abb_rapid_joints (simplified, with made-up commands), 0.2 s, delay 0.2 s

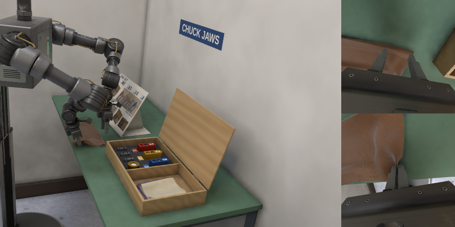R joints 64 0 -123 108 -48 -51 -14, 305 28 19, 21 28 -93, 37 -91 -19, 3. L joints 82 10 -121 101 -59 -14 22, 430 101 75, 1 0 -100, 38 -92 0, 50. Torso joints 924. Base. Camera 562 -1684 880, 11 93 -35, 99 -8 12
T_ROB_R: MoveAbsJ [64.3,-0.5,-123.5,108.3,-48.0,-50.7,-13.7], v10, fine, tool0;
T_ROB_R: g_MoveTo 3.4;
T_ROB_L: MoveAbsJ [82.1,10.1,-121.1,100.9,-59.3,-13.8,21.7], v10, fine, tool0;
T_ROB_L: g_MoveTo 49.6;
Set_torso [923.6];
Set_base [0.0,0.0,0.0];

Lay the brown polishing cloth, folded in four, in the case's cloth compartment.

T_ROB_R: MoveAbsJ [64.3,-0.5,-123.5,108.3,-48.0,-50.6,-13.8], v10, fine, tool0;
T_ROB_R: g_MoveTo 0.0;
T_ROB_L: MoveAbsJ [79.6,6.6,-121.1,95.4,-58.6,-13.5,20.5], v150, fine, tool0;
